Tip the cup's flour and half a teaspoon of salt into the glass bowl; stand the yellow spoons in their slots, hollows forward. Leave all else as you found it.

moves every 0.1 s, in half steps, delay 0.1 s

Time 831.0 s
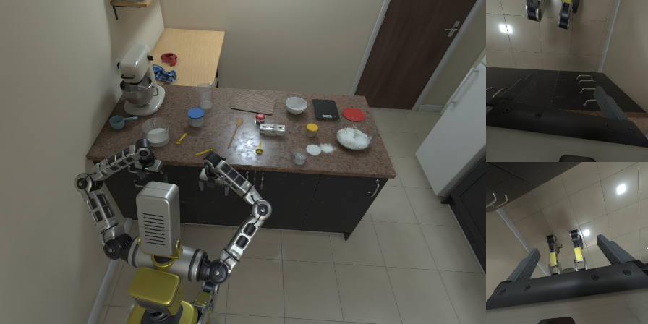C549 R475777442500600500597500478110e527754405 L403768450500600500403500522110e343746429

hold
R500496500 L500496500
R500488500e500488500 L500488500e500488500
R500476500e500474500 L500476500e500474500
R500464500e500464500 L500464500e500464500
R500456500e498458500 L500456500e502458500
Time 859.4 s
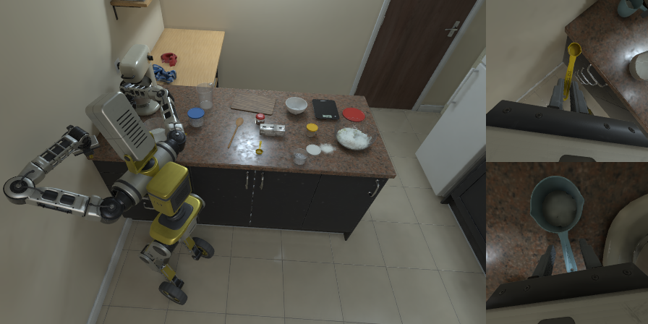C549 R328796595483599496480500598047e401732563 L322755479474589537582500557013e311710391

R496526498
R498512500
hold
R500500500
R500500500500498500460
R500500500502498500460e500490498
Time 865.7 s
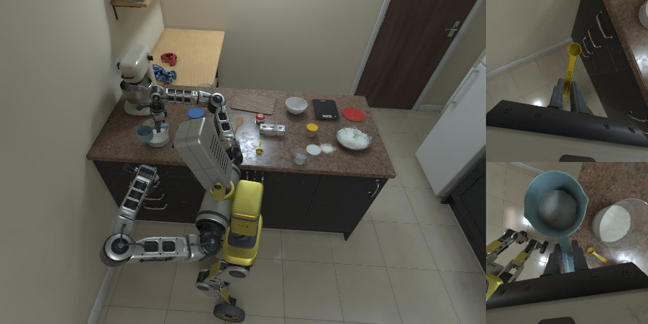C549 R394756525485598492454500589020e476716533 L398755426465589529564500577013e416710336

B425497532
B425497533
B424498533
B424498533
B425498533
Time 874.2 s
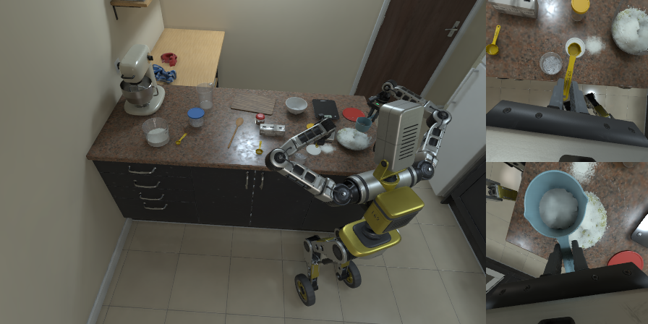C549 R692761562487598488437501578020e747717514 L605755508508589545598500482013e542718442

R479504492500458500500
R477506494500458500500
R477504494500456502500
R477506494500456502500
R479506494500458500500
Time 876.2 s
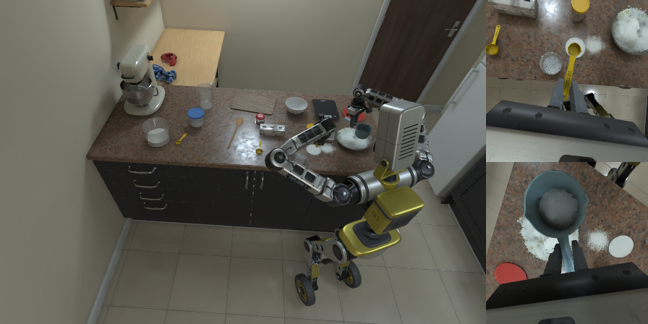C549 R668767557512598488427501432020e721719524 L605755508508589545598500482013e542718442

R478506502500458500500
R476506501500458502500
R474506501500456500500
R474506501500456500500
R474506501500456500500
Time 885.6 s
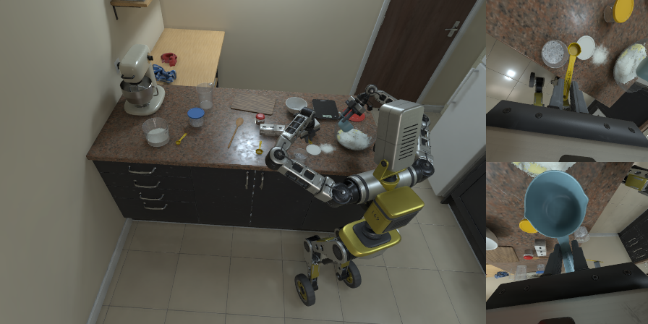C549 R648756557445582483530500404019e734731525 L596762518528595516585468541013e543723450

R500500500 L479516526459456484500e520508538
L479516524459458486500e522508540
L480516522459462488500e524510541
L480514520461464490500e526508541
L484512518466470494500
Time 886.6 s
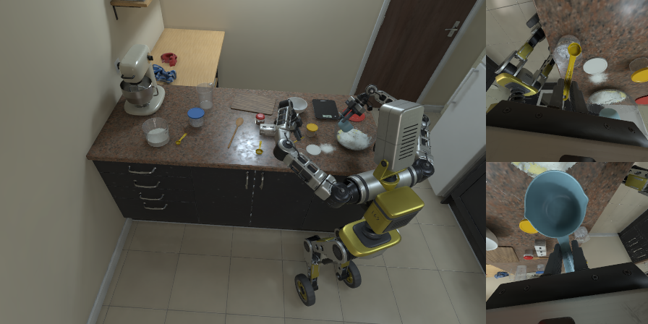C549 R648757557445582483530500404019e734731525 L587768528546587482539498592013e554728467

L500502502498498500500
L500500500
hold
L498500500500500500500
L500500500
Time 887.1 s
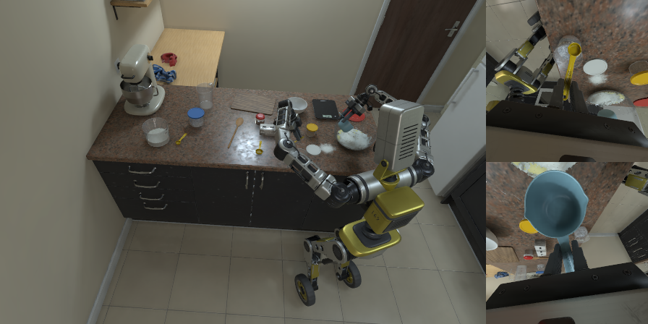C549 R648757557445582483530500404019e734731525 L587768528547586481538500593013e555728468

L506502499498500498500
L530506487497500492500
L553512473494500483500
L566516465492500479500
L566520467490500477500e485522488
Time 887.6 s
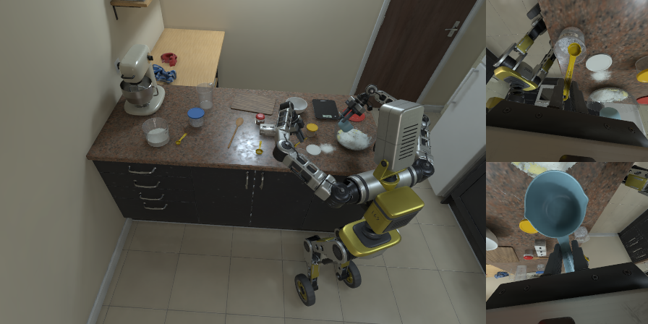C549 R648757557445582483530500404019e734731525 L593770526552583479538500593013e553730466

L544530478490502477500
L517538490489500475500
L500542500491500475500
L492544501492500479500
L494538501493500487500
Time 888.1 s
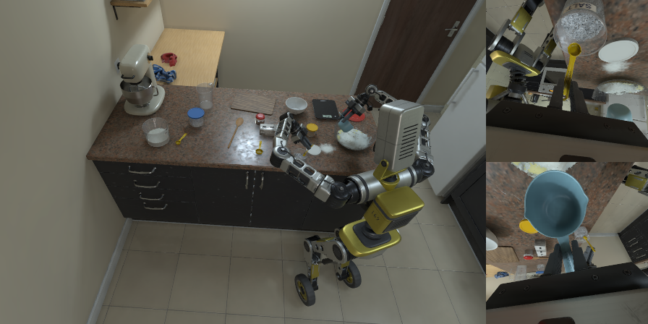C549 R648757557445582483530500404019e734731525 L602778521569567472538500592013e551739466

L496532502497500494500
L498528502
L498528502e502506502
L489520505503500506500
L481508508507500515500
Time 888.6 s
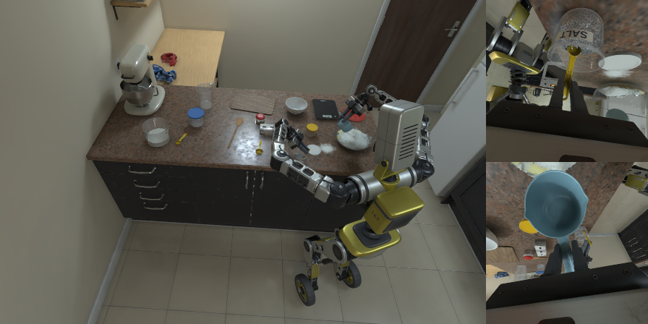C549 R648757557445582483530500404019e734731524 L601787521573561470538500592013e551745467

L477504510506500519500
L477502510506500517500
L481496510
L483490506500500498500
L487484505497500490500
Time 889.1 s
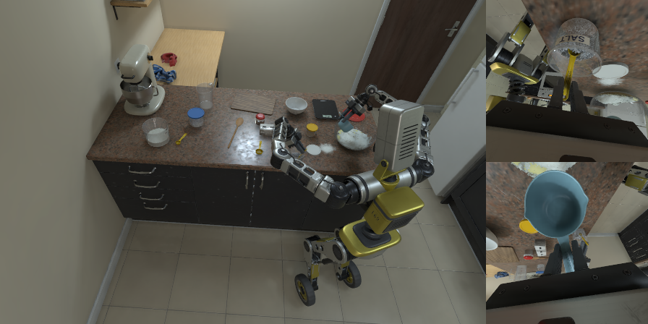C549 R648757557445582483530500404019e734731525 L596788524565571473538501592013e552742467

L492482503495500487500
L496480502
L500480500
L506488499503500510500
L511498495508500523500
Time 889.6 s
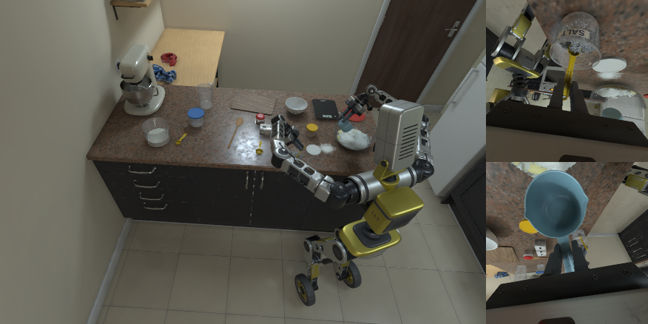C549 R648757557445582483530500404019e734731525 L594783524569566471538500592013e553743468

L513504493513500528500e488466483
L513506493513500528500e492462485
L513506495511500527500e495468487
L513506495511500529500
L515504495513500530500
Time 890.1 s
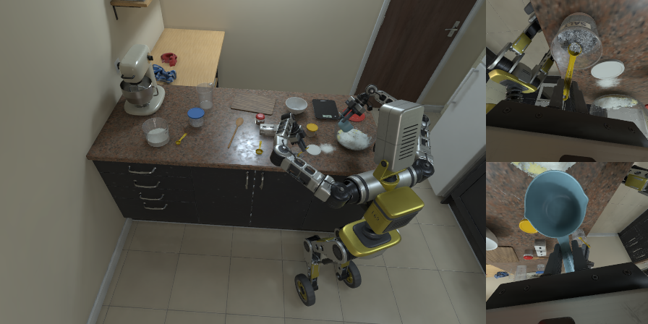C549 R648757557445582483530500404019e734731525 L597784523552583478538500592013e551735465

L515504495513500528500
L513506495513500528500
L511506495511500527500
L511508495511500529500
L511510495511500529500
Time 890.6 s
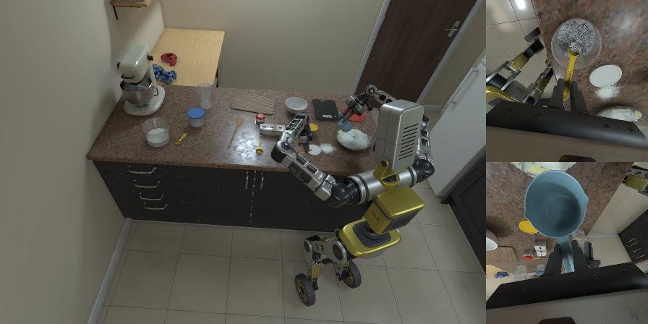C549 R648757557445582483530500404019e734731525 L600785522528595489538500592013e552728464

L511510495513500528500
L508510497513500528500
L508510497511500527500e525470513
L508510497511500529500
L508508497513500530500
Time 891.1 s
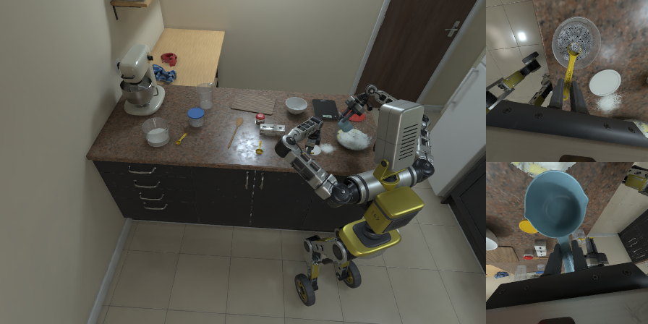C549 R648757557445582483530500404019e734731525 L603788520502600500538499592013e556721466

L506506499513500528500
L506504499511500527500
L506500497511500529500
L506492497511500529500
L504484498511500525500
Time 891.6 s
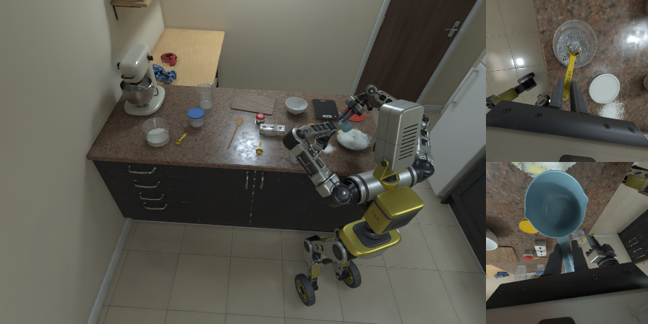C549 R648757557445582483530500404019e734731525 L605790520478597510538499592013e565714471

L502488498506500517500
hold
L500500500500500500500
hold
hold
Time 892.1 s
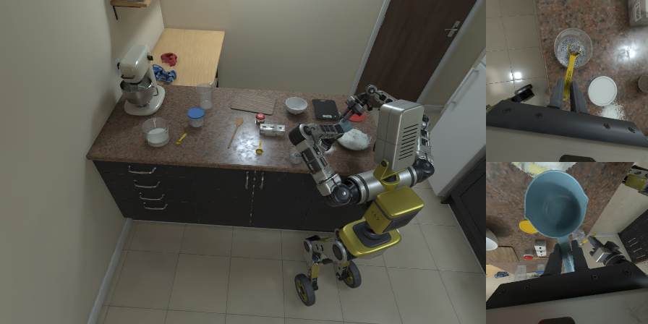C549 R648757557445582483530500404019e734731525 L606787520463591516538499592013e570711473

hold
hold
R500468500 L500472500e503482490
R500432500 L500442500e502470480
R500406498 L500422498e500466476
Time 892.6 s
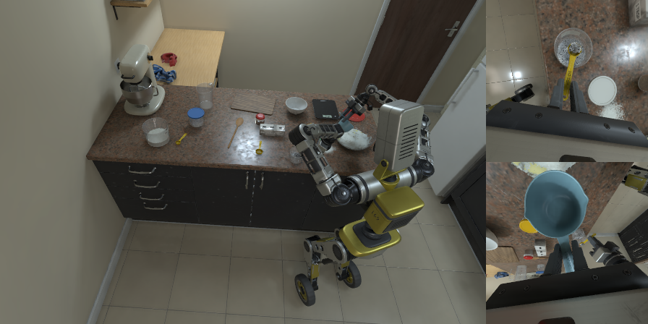C549 R648754557445582483529500404019e733730524 L606785520463592516539499592013e570710472

R500402500 L498416498e500466476
R498412502 L498412500e503466474
R498432502 L500414500
R500462500 L502426500
R500486500 L502440498
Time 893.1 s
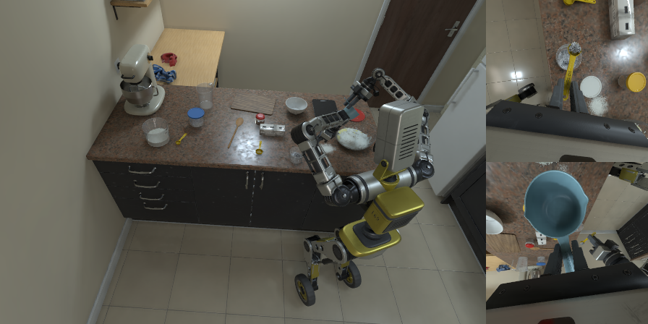C549 R648731557446582483530500404019e726719523 L606763519463592516539499592013e571701465

L502466498
L500490500
hold
hold
hold
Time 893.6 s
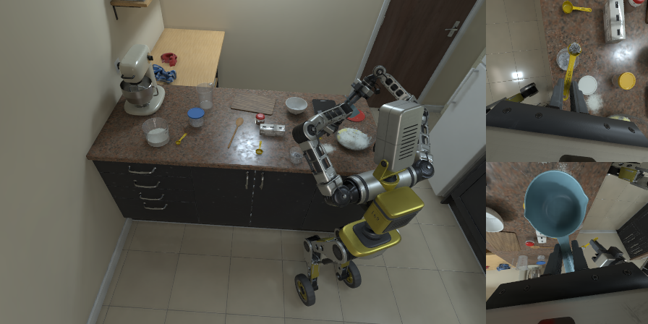C549 R648729557445582483530500404019e725718523 L606755519463592516539499592013e571698464

hold
hold
R502500502
hold
hold
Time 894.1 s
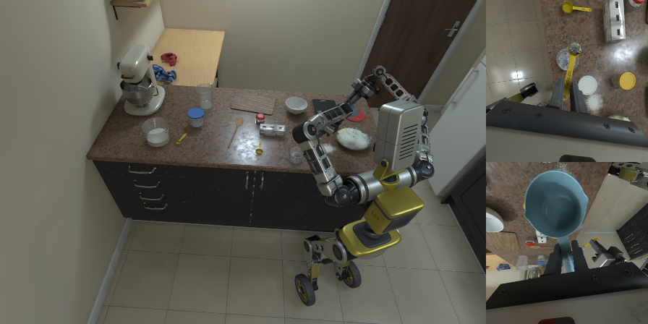C549 R648729557445582483530500404019e725718523 L606755519463592516539499592013e571698464

hold
B500500497
B500500489
B500500478
R502500500 B500500466
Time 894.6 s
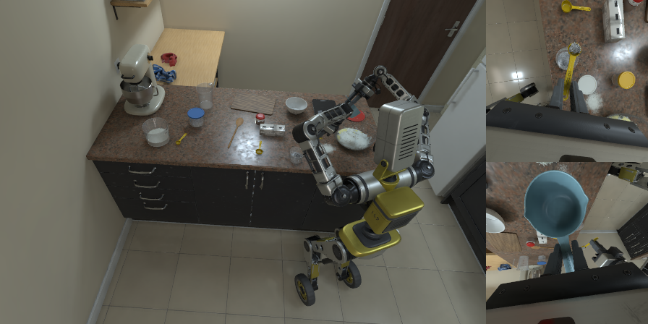C549 R650730557445582484528500404019e726718522 L607755520464592517540499592013e572699465

B500500455
R502500500 L502500500 B500500446
B500500438
R502500498 L502500500 B500500431
R502500498500502500500 B500500426
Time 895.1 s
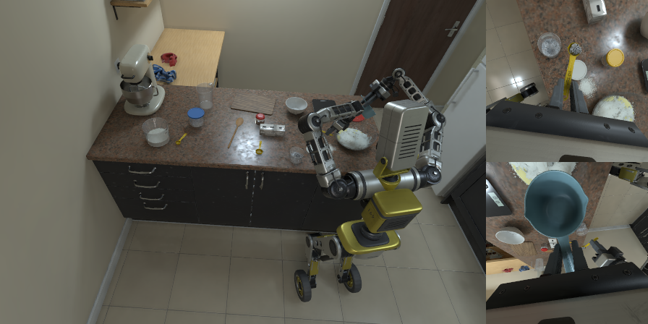C549 R674730558443582494511500401019e743718510 L625755528467592523555499583013e580699480

L502498500 B500500423
B500500422
R500500500 L500500500 B500500422
B500500424
B500500428
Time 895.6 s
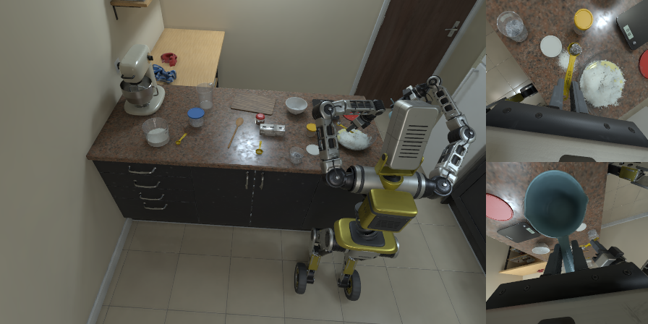C549 R708730551444582509484500401019e764718483 L653755535474592530575499566013e600698502

B500500434
B500500441
B500500450
R498500500 B500500460
B500500470
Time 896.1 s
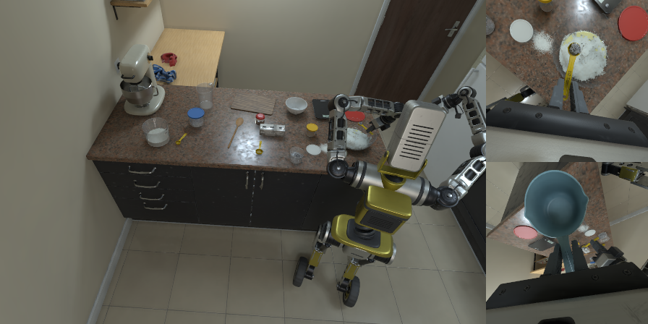C549 R738730536448582523460500408019e775718458 L681755534482592536589499546013e620699515

R498500502 L498500502 B500500482
R498500502500498500500 B500500493
L496500502
R498500502 L498500500
hold
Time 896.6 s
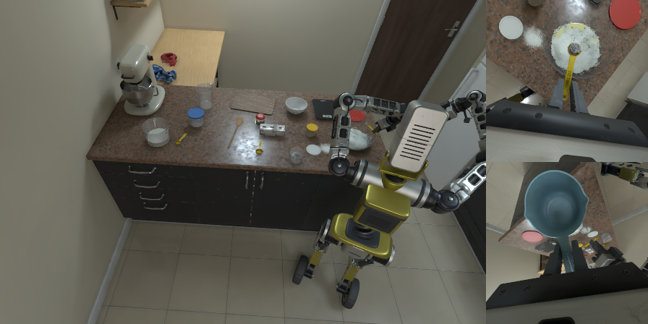C549 R746730530449582526454500411019e777718452 L689755533485592537592499539013e626699517

hold
hold
L500502502500498500500
L500514516500486500500
L499530532500474500500
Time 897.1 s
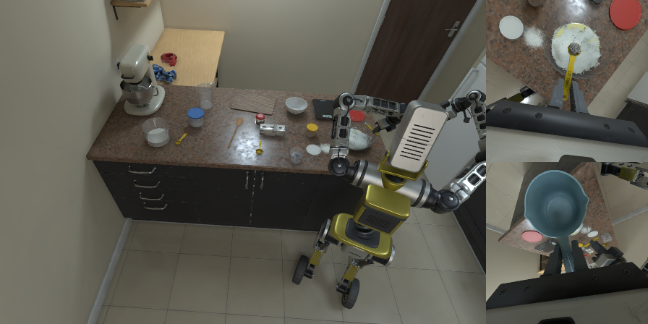C549 R746730530449582526454500411019e777718452 L689755533485592537592499539013e626699517

L499540544500466500500
L499544548500460500500
L497546548500458500500
L497544548502458500500e529526511
L499544548502458500500e531528509
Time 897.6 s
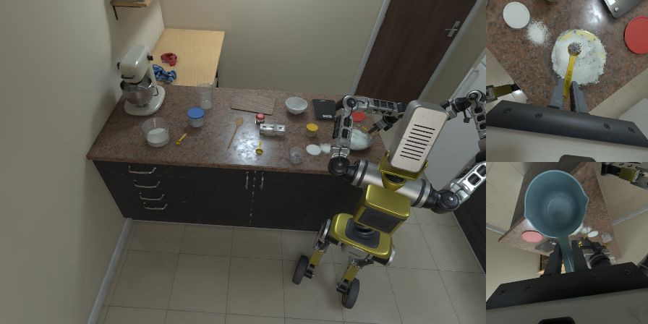C549 R746730530449582527454500411019e777718452 L689765544474592530575500566013e632705521

L499542546502460500500e531532509
L498538540500466500500e525530509
L497530532500474498500
L498516516502484498500
L499506506502494500500
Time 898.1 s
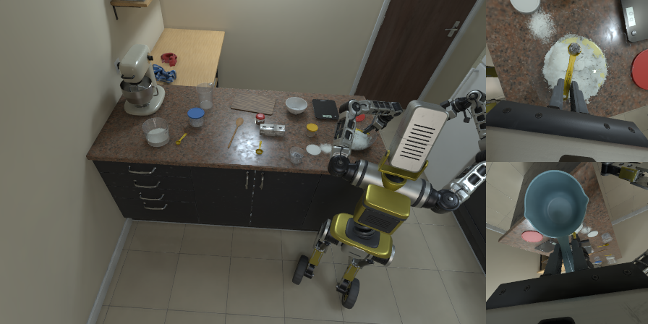C549 R746730530449582527454500411019e777718452 L688776555465592520548499588013e639713524

hold
hold
L498490500508502477500
L498482502517502454500
L492476499522500442500
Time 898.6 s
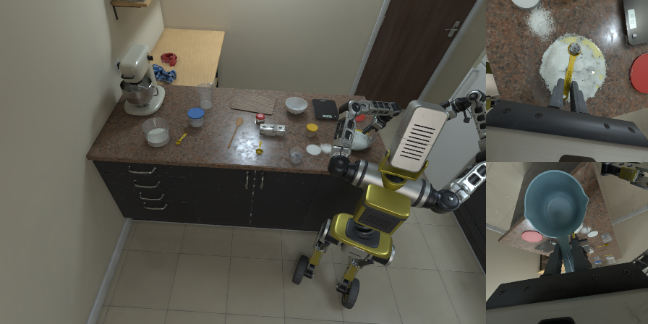C549 R746730530449582526454500411019e777718452 L688776556470593522546494588013e636712524

L492478497524500440500
L492478497525500438500
R500500500 L490480495525500436500e377512485
L486482495525500436500
L485484492525500438500
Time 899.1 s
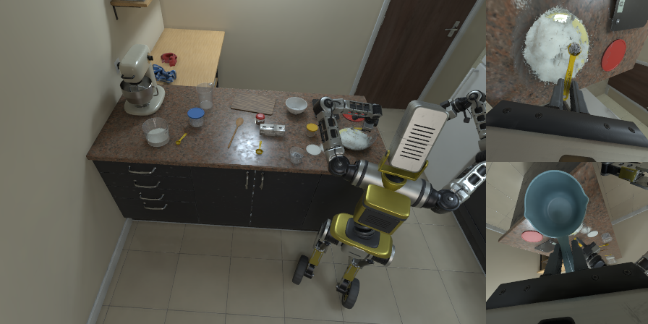C549 R746730530449582526454500411019e777718452 L686770556518589542533455583013e603710523

L483486492525502438500
L481488492525502438500
L483492492522500440500e414598475
L483494492522500444500e430610473
L483496494521500450500e445598470
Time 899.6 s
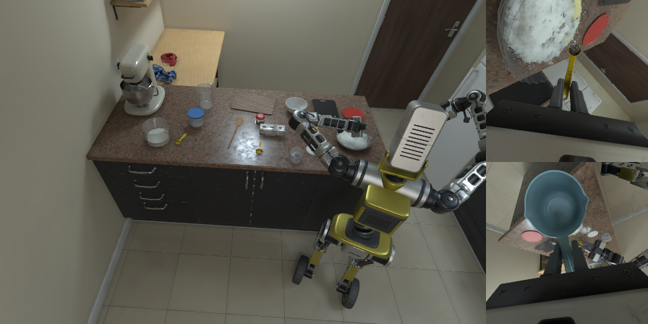C549 R746730530449582527454500411019e777718452 L681766553564549559494427568013e575729517

L482496496521500454500e457576469
Re498506502 L484498496518500458500e471562471
L486500497518500458500e480556476
L484502496518500460500e488548481
L485504494516500459500e493548485
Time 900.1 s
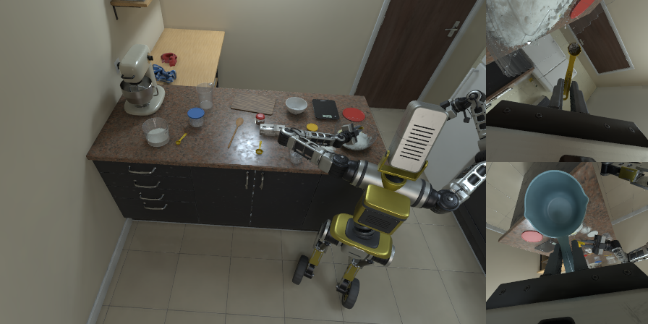C549 R746730530449582526454500411019e777719452 L677766552576508564461426555013e564750510

L484504496516500457500
L486508495519500454500
L491506491516500465500
L497502494508500483500
hold
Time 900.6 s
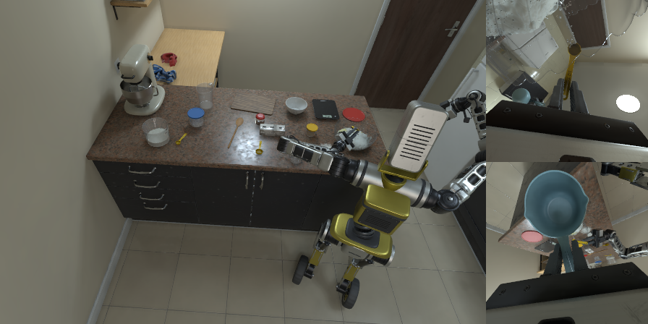C549 R746730530449582526454500411019e777719452 L673768550572470563436437544013e565761508

hold
L504498502495500510500
L508496503489500525500
L512492503486500535500
L514494505486500539500
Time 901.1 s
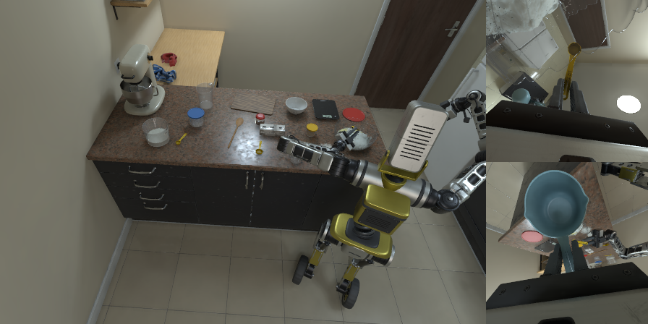C549 R746730530449582526454500411019e777719452 L674767551573477564439435546013e565760508

L514496505484500541500
L514496505484500541500
L514498503484502539500
L514500503482500538500
L515502506482500542500
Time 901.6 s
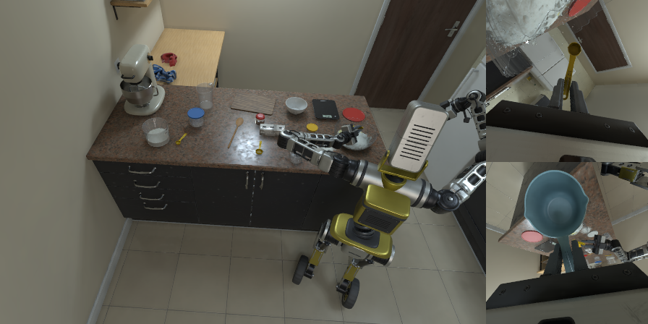C549 R746730530449582527454500411019e777719452 L677766552576513564465424556013e564751510

L517504506481500548500
L517502506478500552500
L517496506476500556500e571438550
L514480499476500558500e578426544
L504450476479500548500
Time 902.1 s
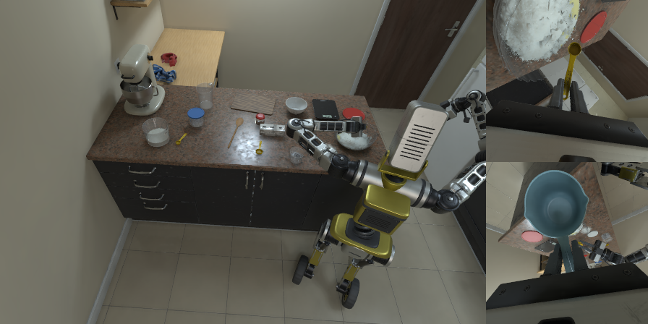C549 R746730530449582527454500411019e777718452 L681765554563550559495427568013e577739521

L493424453484500535500
L483406434492500517500
L477404427497500506500
L475408427
L479418435e496452479
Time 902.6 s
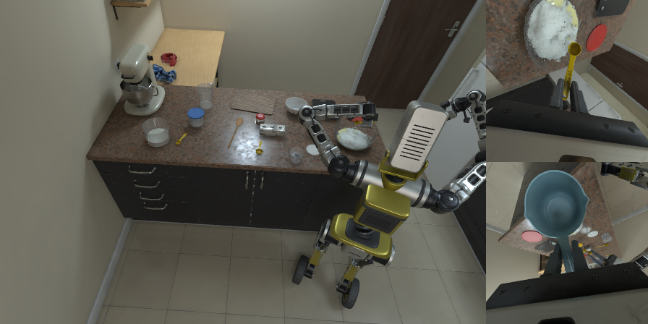C549 R746730530449582526454500411019e777719452 L680745541542575551517438577013e587722523

L483432448
L488450461
L494474481
L498492496
hold
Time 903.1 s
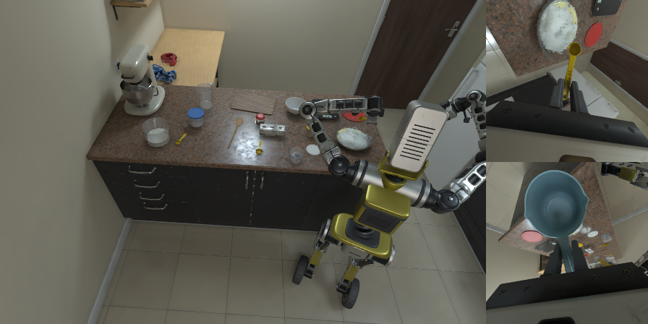C549 R746730530449582527454500411019e777719452 L675729529542575551517438577013e587713519

hold
R489500469 L479480494
R478500439 L455458487
R473498429 L436436477
R476500437 L426428474
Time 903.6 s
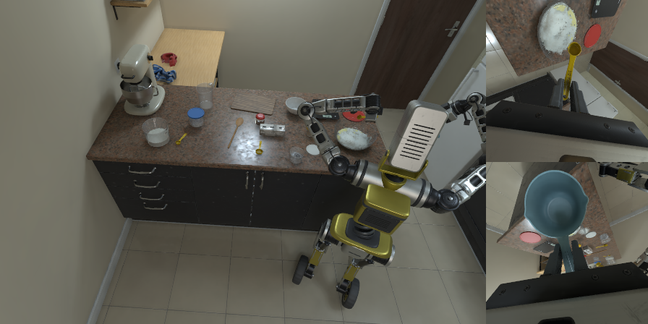C549 R744730524450582527454500411019e781720447 L671724528543575551517438577013e584713517

R488502465 L422430476
L426436474
L440446478
R500500500 L456458481e484490480
L475476489
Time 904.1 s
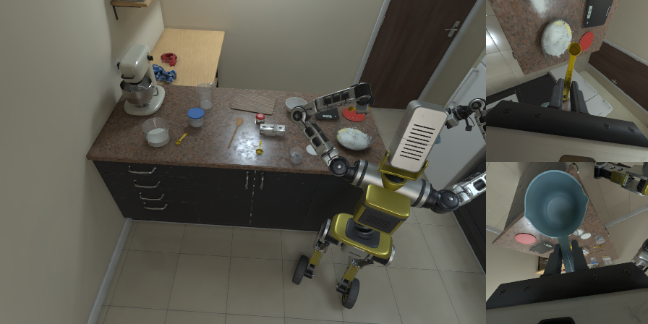C549 R741730515449582527454500411019e784721440 L652707521543575551517438577013e576712510

hold
hold
hold
hold
hold
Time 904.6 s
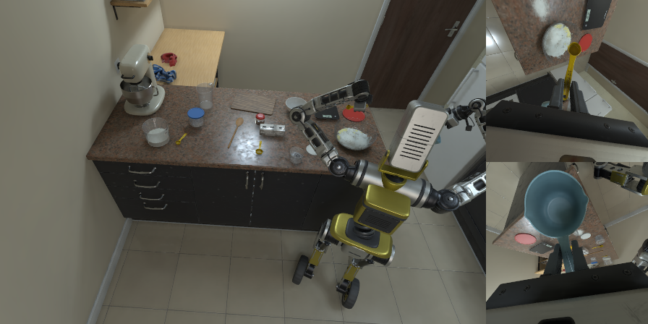C549 R741730515449582526454500411019e784721440 L649704519542575551517438577013e574711509

hold
R498498502
hold
hold
hold
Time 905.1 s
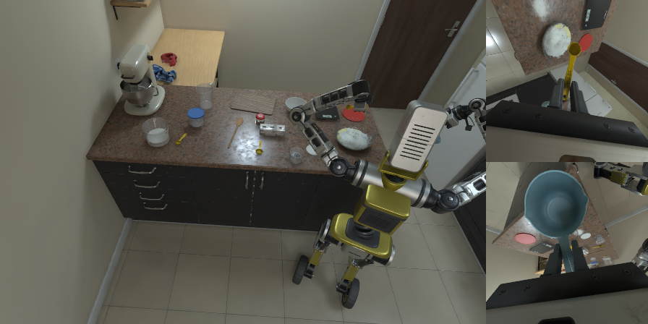C549 R740730516449582526454500411019e784721441 L649704519542575551517438577013e575711509

B500500501
B499500505
B498500510
B497500516
B496500521
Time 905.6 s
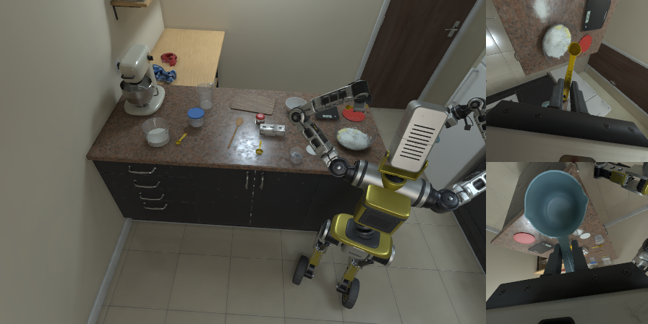C549 R739730516449582526455500411019e784721442 L647704519542575551516438577013e573711507

B494500527
B493500532
L498500498 B493500537
B492499541
B491499546
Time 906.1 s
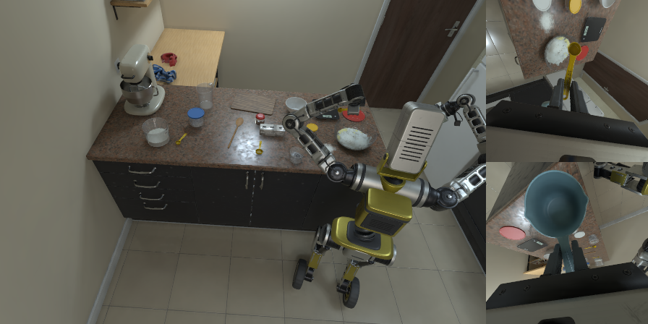C549 R727730521446582520465500406019e780721452 L636704514536575556508438578013e564711494

R498500500 B490500551
R498500500 B489500555
B488499559
B487499563
L500498498 B487499567
